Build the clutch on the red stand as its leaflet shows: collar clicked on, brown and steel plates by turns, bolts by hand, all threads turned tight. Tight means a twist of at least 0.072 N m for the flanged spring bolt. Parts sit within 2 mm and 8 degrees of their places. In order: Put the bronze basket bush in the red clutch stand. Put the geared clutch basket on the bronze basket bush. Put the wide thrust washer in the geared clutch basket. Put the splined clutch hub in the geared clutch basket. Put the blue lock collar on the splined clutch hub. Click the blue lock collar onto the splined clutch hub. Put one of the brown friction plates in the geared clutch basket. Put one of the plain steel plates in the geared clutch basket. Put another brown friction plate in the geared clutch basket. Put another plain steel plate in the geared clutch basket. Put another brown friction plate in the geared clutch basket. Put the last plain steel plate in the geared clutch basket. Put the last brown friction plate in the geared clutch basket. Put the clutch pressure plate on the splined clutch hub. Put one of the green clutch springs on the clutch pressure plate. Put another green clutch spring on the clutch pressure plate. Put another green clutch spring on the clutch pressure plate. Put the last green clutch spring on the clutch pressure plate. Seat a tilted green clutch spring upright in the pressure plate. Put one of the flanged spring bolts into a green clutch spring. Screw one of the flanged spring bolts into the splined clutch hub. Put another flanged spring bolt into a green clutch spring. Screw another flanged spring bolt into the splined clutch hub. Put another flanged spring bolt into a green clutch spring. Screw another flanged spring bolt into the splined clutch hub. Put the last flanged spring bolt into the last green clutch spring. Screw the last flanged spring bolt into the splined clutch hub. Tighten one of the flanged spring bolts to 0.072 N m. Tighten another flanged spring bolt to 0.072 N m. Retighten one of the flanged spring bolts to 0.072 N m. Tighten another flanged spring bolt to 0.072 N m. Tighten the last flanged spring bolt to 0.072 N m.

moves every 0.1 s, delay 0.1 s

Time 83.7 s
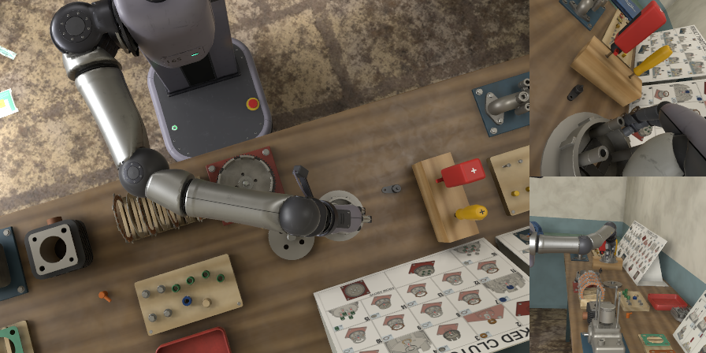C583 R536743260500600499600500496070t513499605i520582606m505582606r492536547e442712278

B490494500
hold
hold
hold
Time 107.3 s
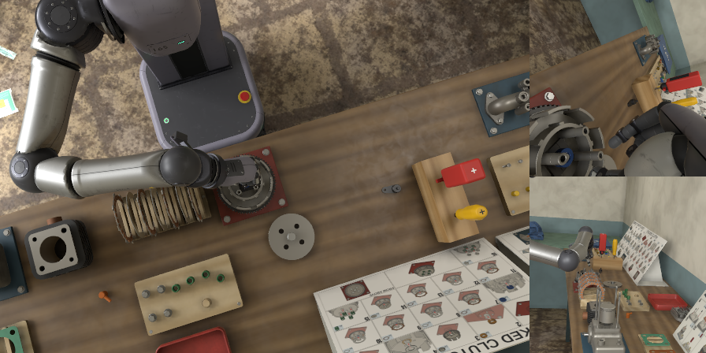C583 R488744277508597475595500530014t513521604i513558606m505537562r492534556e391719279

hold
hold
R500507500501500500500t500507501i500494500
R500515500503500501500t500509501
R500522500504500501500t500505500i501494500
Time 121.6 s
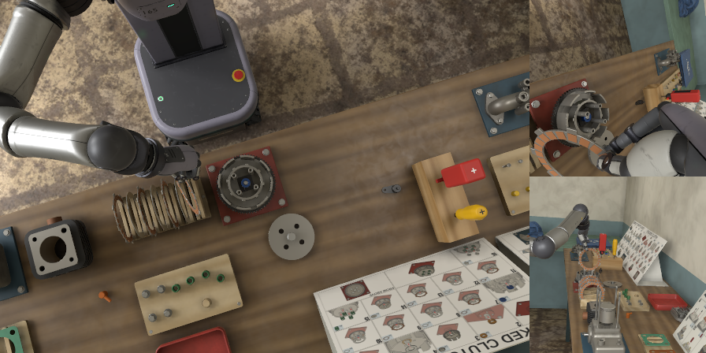C583 R461719275497591458587523543000t512533605i514544606m505538555r492535548e380704300

R513486509492488518500e533480496
R513489509491487517500e532484497
R513492509490487517500e529484499
R513495508489487516500e523480502
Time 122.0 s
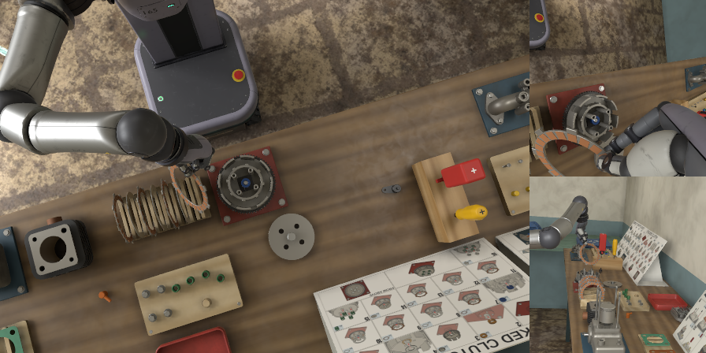C583 R465714278485585449573544552000t512533605i514544606m505538555r492535548e392697299

R512498509489487515500e519478504
R511500509488487514500e515476506
R511500509487486513500e513476507
R511501509486486513500e513480507
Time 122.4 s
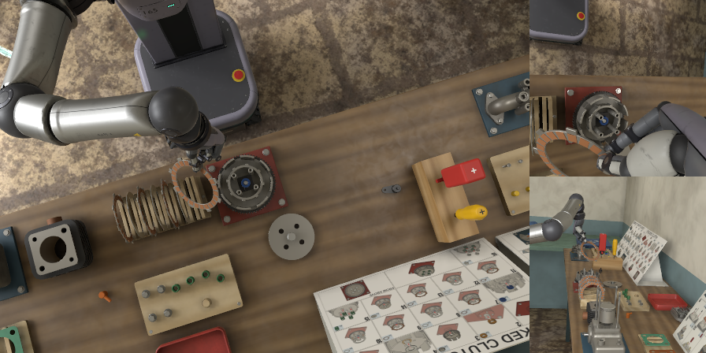C583 R469713280480574436554563555000t512533605i514544606m505538555r492535548e399690300

R510501509486486512500
R510501508486486511500
R510501508485486510500
R510503508485486509500
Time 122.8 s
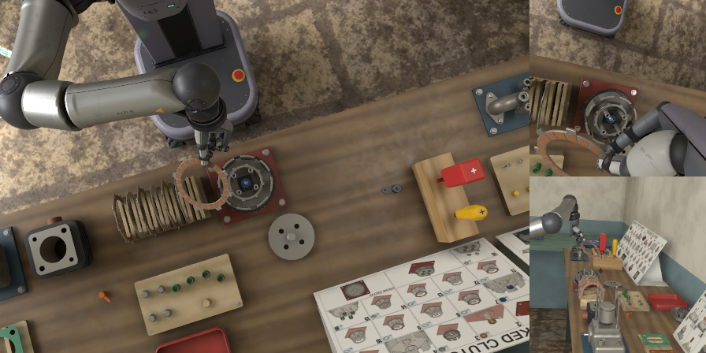C583 R472713282482559421535579551000t512533605i514544606m505538555r492535548e403684302

R509507508484486508500
R509511508484486508500
R509517508484485507500e505502499
R509524508484485506500e506505498
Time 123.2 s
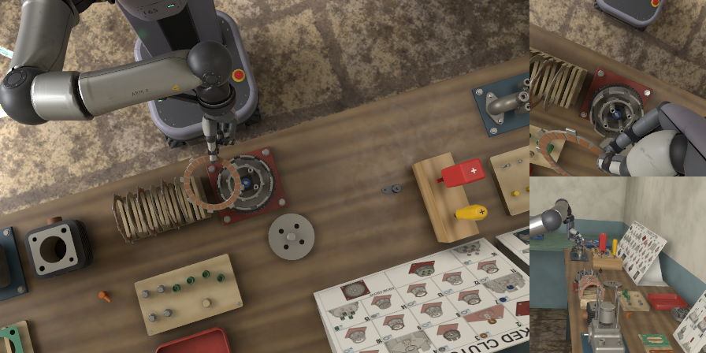C583 R476714284492541409519590539000t512533605i514544606m505538555r492535548e406682303

R509531507483485505500e505509496
R508538507483485504500e506511496
R508544507483485503500e508514495
R508549507483485502500e510516495
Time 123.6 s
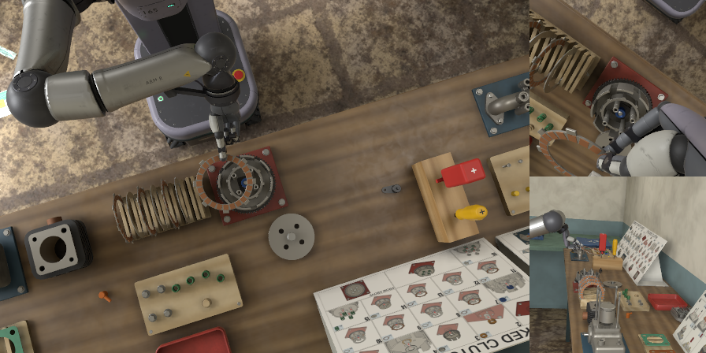C583 R479724286506522403508597522000t512533605i514544606m505538555r492535548e408684302

R508551506483485502500e514518495
R507552506483485502500e516521495
R507549506484485502500e518521496
R505534506489489501500
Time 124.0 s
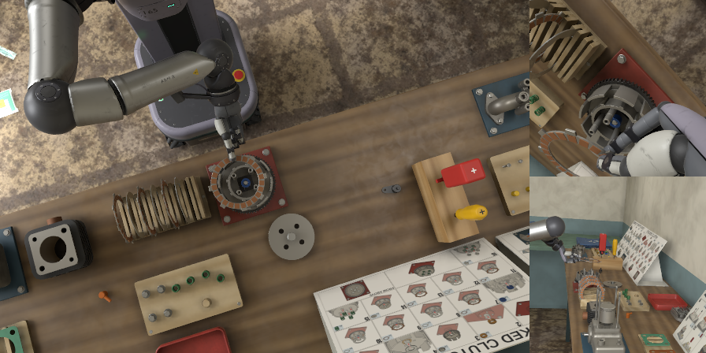C583 R482740288523502403503600503000t512533605i514544606m505538555r492535548e413690300

R503517504t502509497r500501500
hold
hold
hold
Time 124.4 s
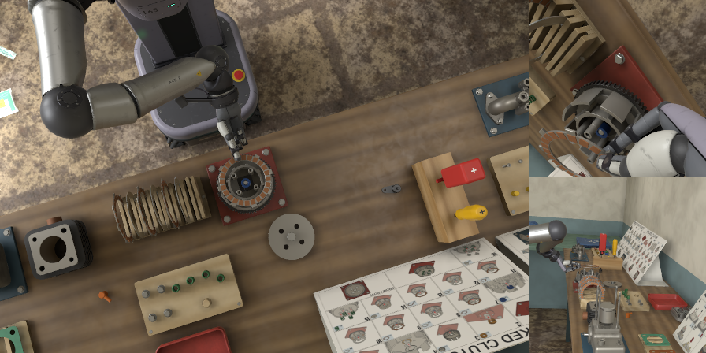C583 R484749289532493406503600493000t512533605i514544606m505538555r492535548e416694300

hold
hold
hold
R500499500
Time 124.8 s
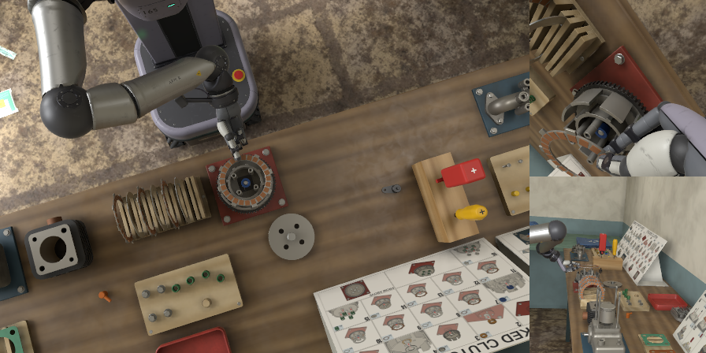C583 R484749289533493406503600493000t513533605i514544606m505538555r492536548e416694300

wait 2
R500501500506501498500
R500502500511502495500
R500505499513502495500
R501508499512502496500
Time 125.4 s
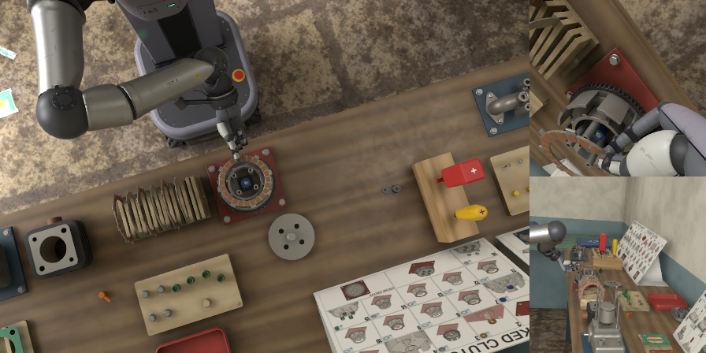C583 R484749289531499405506600501000t513533605i514544606m505538555r492536548e414694300

R501511499509501498500
R501511500507500500500e496509498
R500511500505500501500
R500509501
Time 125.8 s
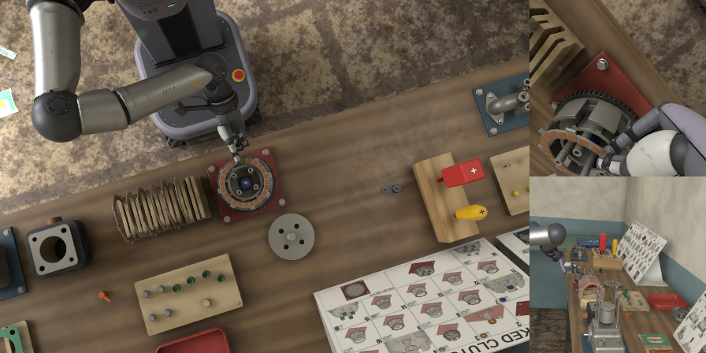C583 R484754289530509405507599512000t513533605i514544606m505538555r492536548e411696299

R500508501503500501500
R501508500503500501500
R501509500504500501500
R500509501504500501500
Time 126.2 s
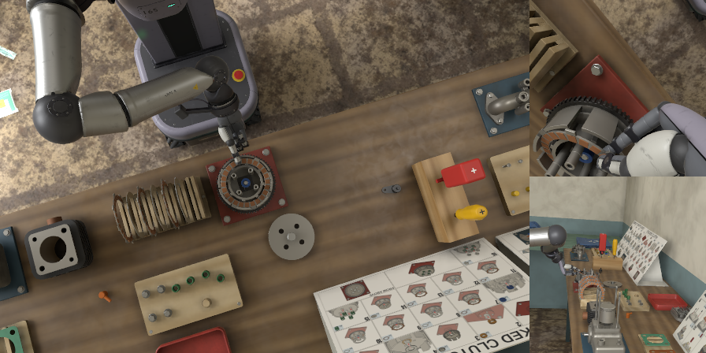C583 R484757289530513405506599516000t513533605i514544606m505538555r492536548e411698298

R500506501508500503500
R500504500512500504500t502507498i501494498e493502499
R500501500511500503500t500502499i500498499
R500500500t500499500i500501500
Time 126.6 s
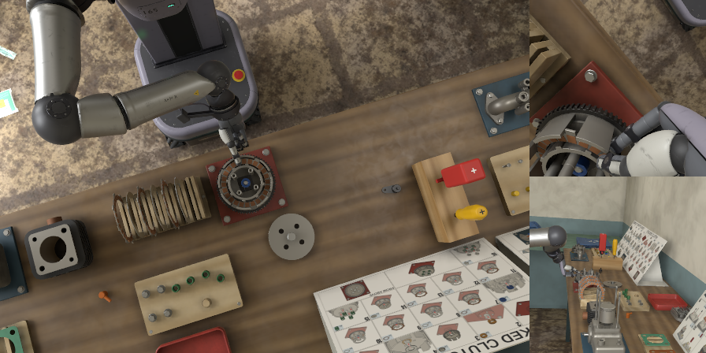C583 R484759289529524407503597526000t513533605i514545606m505538555r492536548e410699298

Rt500498500i500502500
Rt500497500i499503500
Rt500496500i499503500
Rt500497500
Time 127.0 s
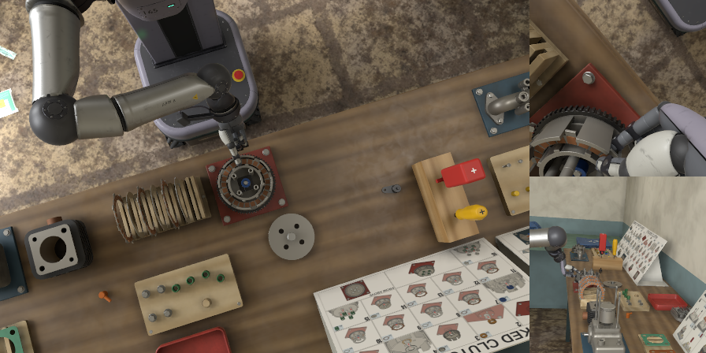C583 R484760289529527408502596529000t512531605i513547606m505538555r492536548e409699298

Ri500502500
hold
hold
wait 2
R499500506
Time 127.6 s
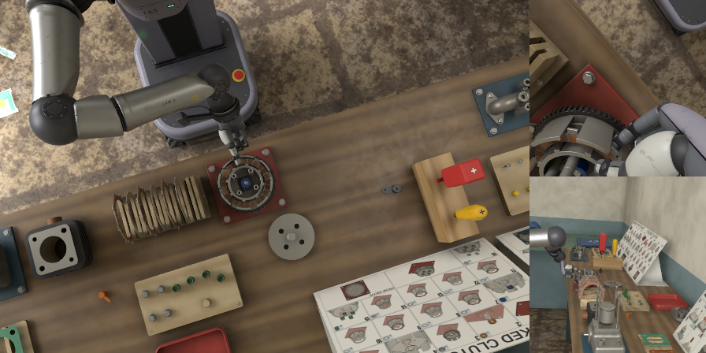C583 R484760289529527408502596529002t512529605i513550606m505538555r492536548e409699298

R498500511
R496499515
R496499515
R496499516
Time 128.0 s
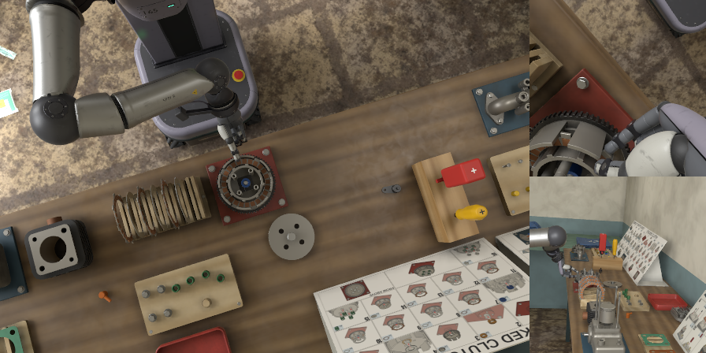C583 R483759292529527408502596529002t512529605i513550606m505538555r492536548e410699298

R496498514501501501500t500497500i499503500m500500501r500499501
R494490507505506501500t500498500m500501503r500499504e497498500
R492480497510511502500m500499505r500499505e491495500
R491474491514515502500r500499505
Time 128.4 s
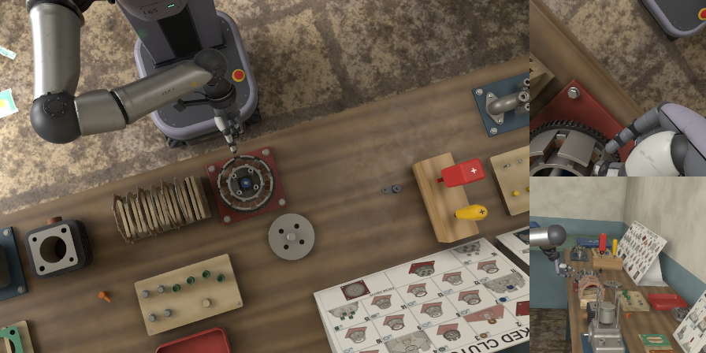C583 R481758296526530408502595532006t512527605i513552606m505538556r492535550e410698298

R490472488515517502500m500500502
R490473488516517501500m500500502r500500502
R490475488516517501500
R490478488516517500500r500500501
